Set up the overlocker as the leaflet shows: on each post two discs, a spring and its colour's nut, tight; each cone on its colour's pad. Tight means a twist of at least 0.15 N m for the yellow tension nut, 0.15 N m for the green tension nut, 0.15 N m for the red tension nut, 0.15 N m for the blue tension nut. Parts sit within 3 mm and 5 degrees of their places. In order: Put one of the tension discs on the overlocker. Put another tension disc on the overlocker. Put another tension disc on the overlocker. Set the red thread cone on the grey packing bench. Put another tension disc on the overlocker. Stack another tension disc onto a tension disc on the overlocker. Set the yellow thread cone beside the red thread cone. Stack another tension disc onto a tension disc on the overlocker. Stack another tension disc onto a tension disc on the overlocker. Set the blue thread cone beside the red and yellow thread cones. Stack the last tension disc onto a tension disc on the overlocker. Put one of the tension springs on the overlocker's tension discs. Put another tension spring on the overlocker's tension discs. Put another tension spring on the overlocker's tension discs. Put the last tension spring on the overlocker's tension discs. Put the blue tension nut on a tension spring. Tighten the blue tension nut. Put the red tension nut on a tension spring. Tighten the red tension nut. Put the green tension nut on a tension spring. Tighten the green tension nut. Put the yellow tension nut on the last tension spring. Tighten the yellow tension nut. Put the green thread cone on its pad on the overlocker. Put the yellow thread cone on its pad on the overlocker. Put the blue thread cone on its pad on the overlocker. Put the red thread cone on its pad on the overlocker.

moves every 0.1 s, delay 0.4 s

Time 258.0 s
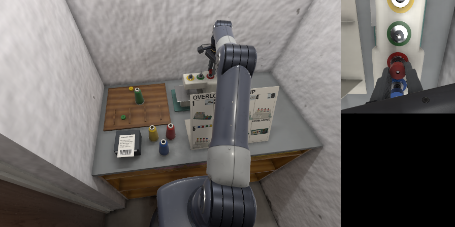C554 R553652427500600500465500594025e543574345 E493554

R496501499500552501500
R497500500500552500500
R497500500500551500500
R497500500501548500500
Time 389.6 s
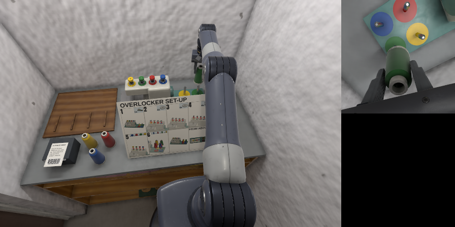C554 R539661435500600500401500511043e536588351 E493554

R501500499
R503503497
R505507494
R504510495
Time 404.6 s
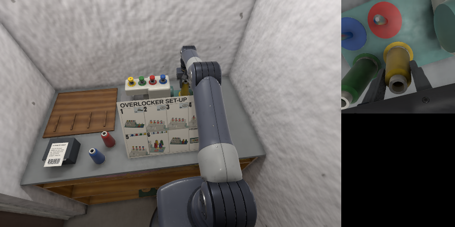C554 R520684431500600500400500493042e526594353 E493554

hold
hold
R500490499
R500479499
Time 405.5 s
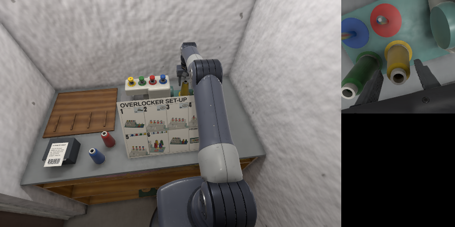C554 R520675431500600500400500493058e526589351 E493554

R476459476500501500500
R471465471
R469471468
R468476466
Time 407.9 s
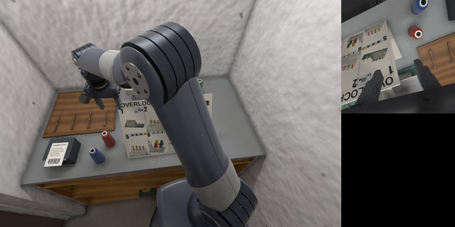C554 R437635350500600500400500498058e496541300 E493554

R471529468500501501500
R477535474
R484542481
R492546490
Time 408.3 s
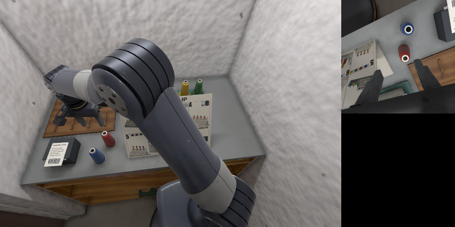C554 R421643334501600500400501499058e486544296 E493554

R498545497
R501534500
R502521500
R502509499
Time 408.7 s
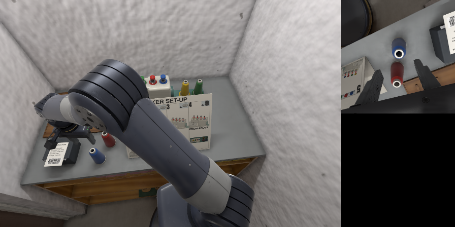C554 R411660324500600500400500500058e475552294 E493554

hold
hold
R501499500
hold
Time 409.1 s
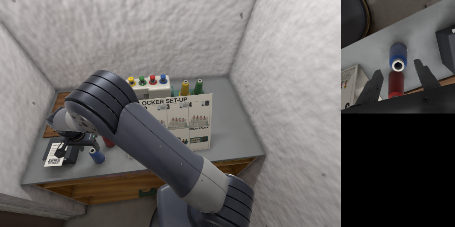C554 R411673324500600500400500500058e469559296 E493554

hold
hold
R501500501
hold
R501499500
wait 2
R501508500
R501518501
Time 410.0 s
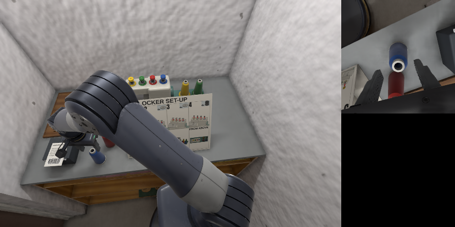C554 R411674324500600500400500500058e469560296 E493554

R502525501
R502526501
R501522500
R501516500
R501507500
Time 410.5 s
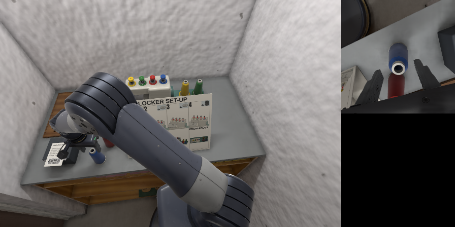C554 R411678324500600500400500500058e468562297 E493554

hold
hold
R501499500500500500460
R501499500500500500460
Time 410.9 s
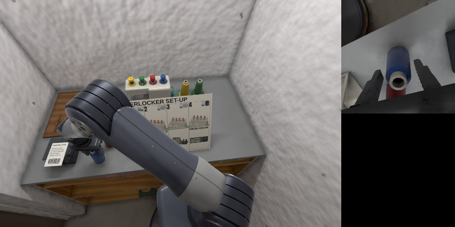C554 R412688325500600500400500500058e464568299 E493554

R501499499500500500460
R501499499500500500460
R501499499500500500490
R501499500500500500490
R501499500500500500490
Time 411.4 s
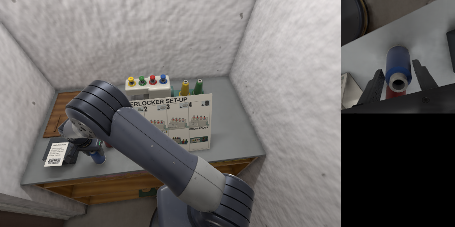C554 R412688325500600500400500500048e464568299 E493554

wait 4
R500492499
R500482499
R500469500
R501459500
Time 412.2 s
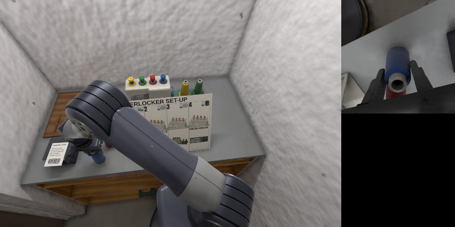C554 R412688325500600500400500500043e464568299 E493554

R501451500
R501448500
R501446500
R502447500
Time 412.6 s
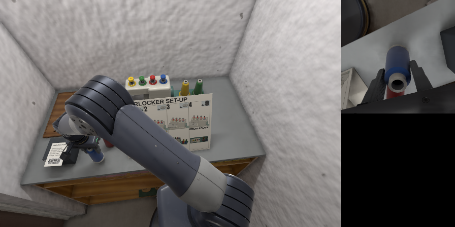C554 R411678325500600500400500500043e467564298 E493554

R505448503
R510449506
R519453511
R527458516
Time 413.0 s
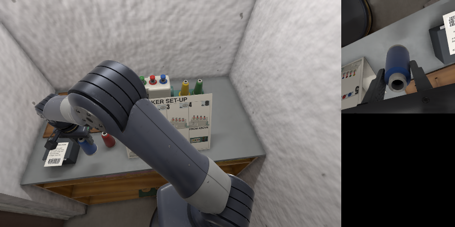C554 R411656325500600500400500500043e475553294 E493554

R533465522
R535471525
R539477525
R542481525
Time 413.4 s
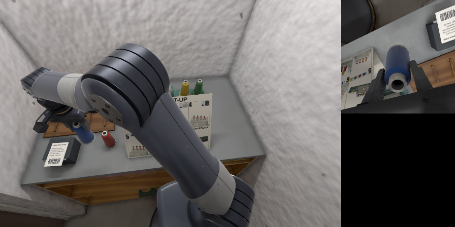C554 R417634329500600500400500500043e484544291 E493554

R543484526
R542486528
R544489529500501500500
R545491528
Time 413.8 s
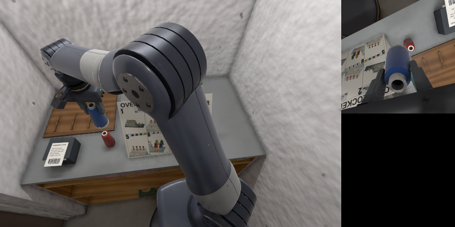C554 R433623340500600500400500500043e496537292 E493554

R545492528
R545493528
R545496530
R545498531
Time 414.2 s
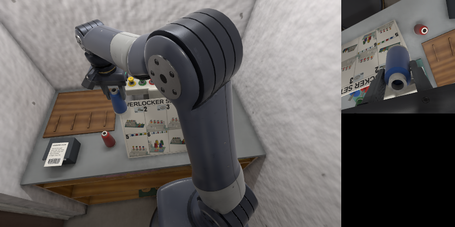C554 R454617354499600500400499500043e508533294 E493554

R545500529
R546501528
R546503527
R546505525
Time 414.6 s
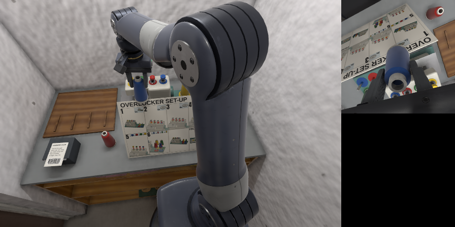C554 R471615366499600500400499501043e513532296 E493554

R545507525
R545508527
R545509528
R545510528
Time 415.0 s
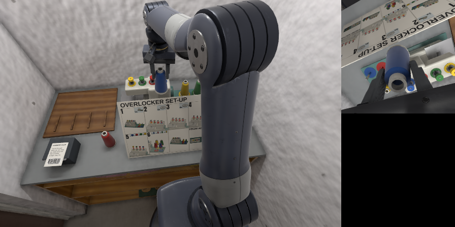C554 R491617378499600500400499500043e519534302 E493554

R543512528
R543514528
R542518527
R540521525
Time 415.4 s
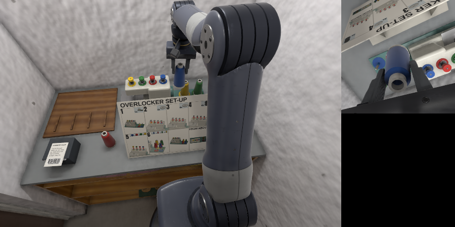C554 R513621392499600500400499500043e526538312 E493554

R537526523501501499500
R534531522
R526537518
R519543513500500500500
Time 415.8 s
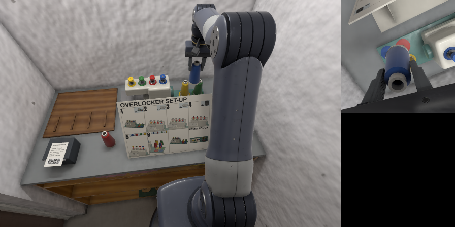C554 R529628403499600500400499501043e531544321 E493554

R511545507
R504542503
R500531499
R500520498
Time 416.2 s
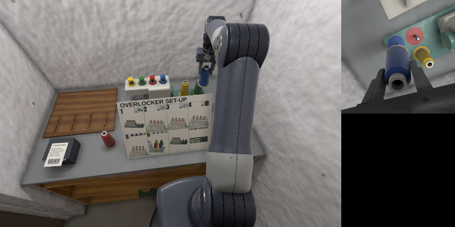C554 R542643412500600500400500501043e537554332 E493554

R500509498
R500502498
hold
hold
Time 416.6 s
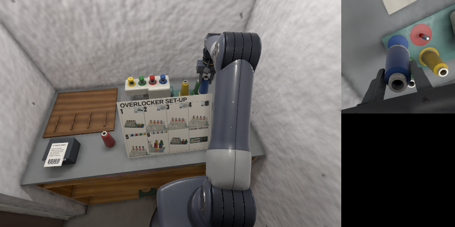C554 R544660414500600500400500501043e538562338 E493554

hold
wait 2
R500498498
hold
R500499499
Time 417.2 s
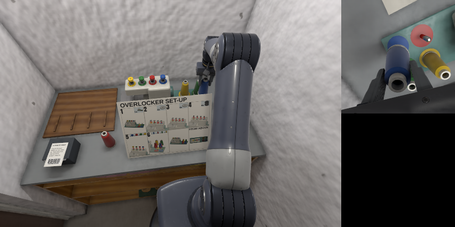C554 R544662414500600500400500501043e538563339 E493554

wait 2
R500504499
R501510499
R501514499
R501514499
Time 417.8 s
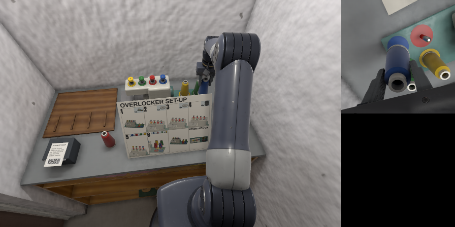C554 R544661413500600500400500501043e538563339 E493554

R500515499
R500516500
R500520499
R500523499
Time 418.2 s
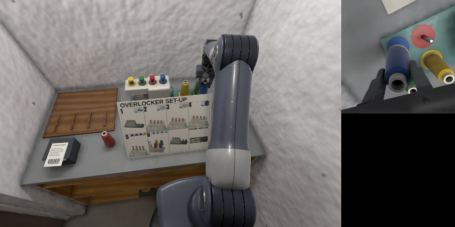C554 R544666413500600500400500501043e539565340 E493554

R499523499
R499521499
R500515498
R500509498
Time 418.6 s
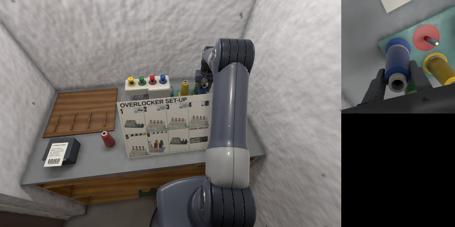C554 R544675414500600500400500501043e539569343 E493554

hold
R500500499
hold
hold
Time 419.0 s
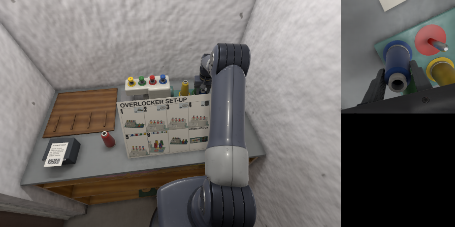C554 R543683413500600500400500501043e539574345 E493554

R500500499500500500515
hold
hold
hold
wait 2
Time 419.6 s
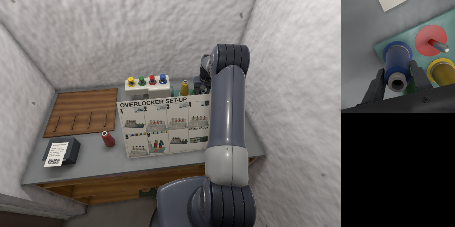C554 R543684413500600500400500501048e539574346 E493554

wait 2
R501490500
R501478500
R501464499
R499454497
R491451493
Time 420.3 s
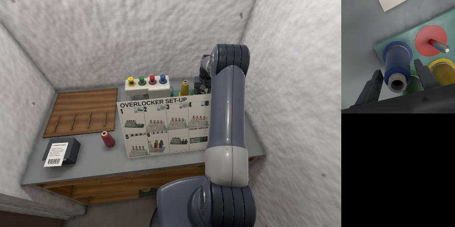C554 R543684413500600500400500501058e539574346 E493554

R481452490
R470459484
R462467479
R458473477
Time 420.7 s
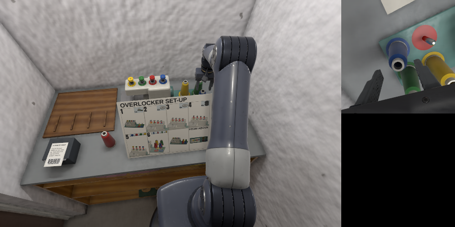C554 R543667413500600500400500501058e538566341 E493554

R458477476
R457481475500500501500
R456484476
R454485475
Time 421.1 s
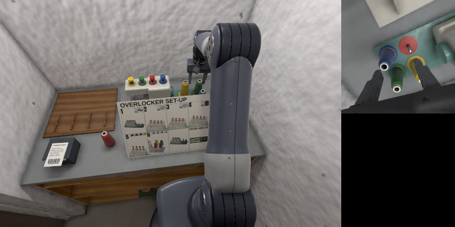C554 R529650406500600500400500501058e532554332 E493554

R454486475
R454486475
R453487475
R453489474500499500500
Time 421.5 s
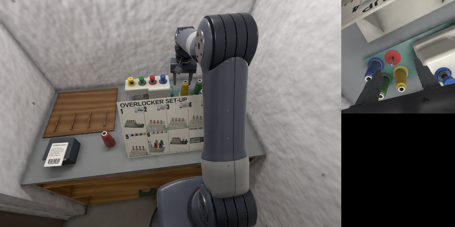C554 R509642395500600500400500501058e524545322 E493554

R454491474
R454491474
R454492474
R452493473
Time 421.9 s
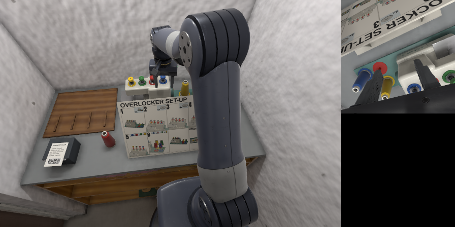C554 R488637384500600500400500501058e516541314 E493554

R453495474
R453498475
R453500475
R453504474
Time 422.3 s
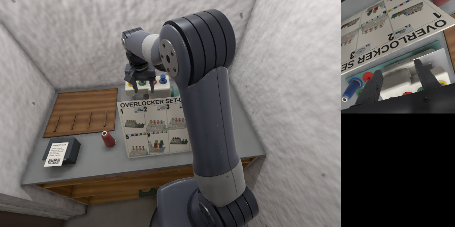C554 R468633372500600501400500501058e509539307 E493554

R453507474
R455511476500499501500
R457517477
R461526479
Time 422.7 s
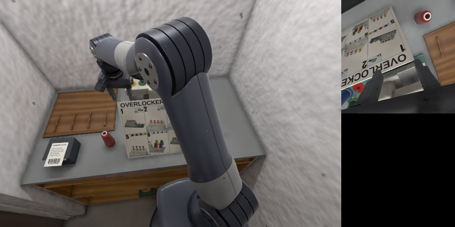C554 R446633361501600501400501501058e500541304 E493554

R468534482
R481543490
R493550496
R500551499
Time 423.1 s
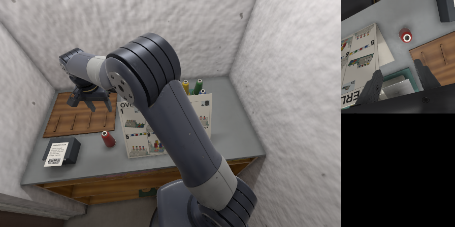C554 R426640351500600501400500500058e489546302 E493554

R501545499
R501535499
R501522500
R501510500
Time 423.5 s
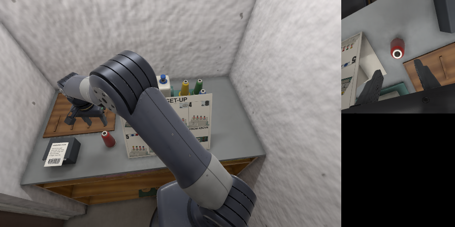C554 R419660347500600500400500500058e478555304 E493554

hold
hold
hold
hold
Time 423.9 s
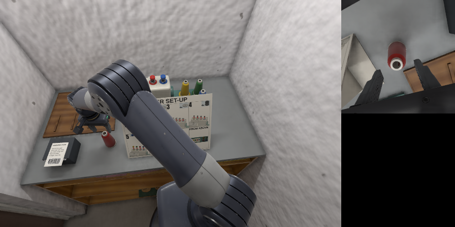C554 R419674347500600500400500500058e474562308 E493554

hold
R502499500
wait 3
R502508498
R502517496
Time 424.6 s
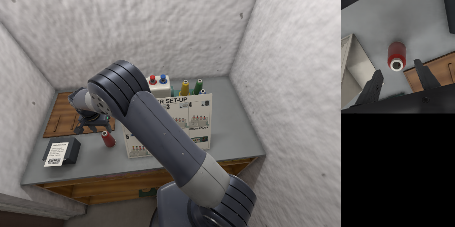C554 R419674347500600500400500500058e474563308 E493554

R502524497
R501527498
R501523499
R501515500
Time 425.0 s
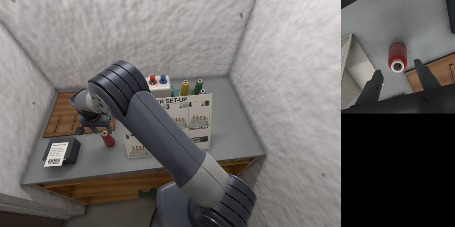C554 R419677347500600500400500500058e473563308 E493554

R501507500
R501502500
hold
R501499499500500500460
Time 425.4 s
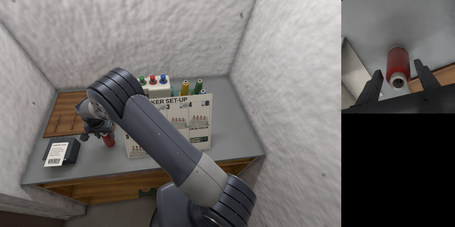C554 R419687346500600500400500500058e470569310 E493554

R501499499500500500460
R501499499500500500460
R501499500500500500460
R501499500500500500490
R501499500500500500490
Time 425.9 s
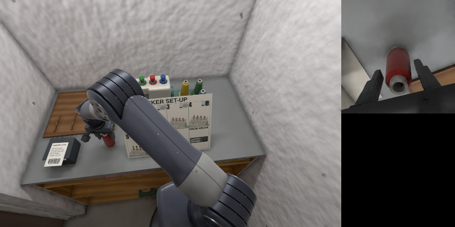C554 R420688346500600500400500500056e469570311 E493554

R501499499500500500490
hold
hold
hold
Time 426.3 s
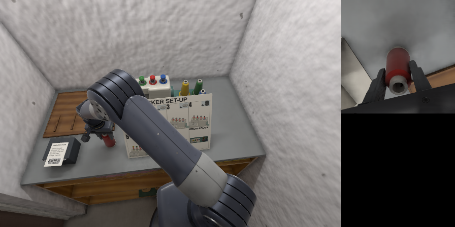C554 R420688346500600500400500500041e469571311 E493554

hold
R501491499
R502481499
R502467499
R501457499
R501450499
R502447500
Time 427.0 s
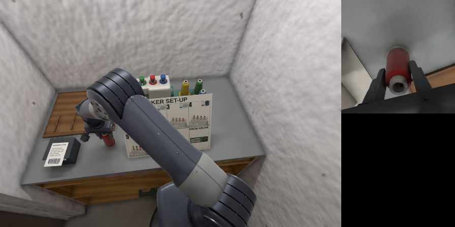C554 R420686346500600500400500500041e470570310 E493554

R502446500
R501445500
R500445499
R501445498
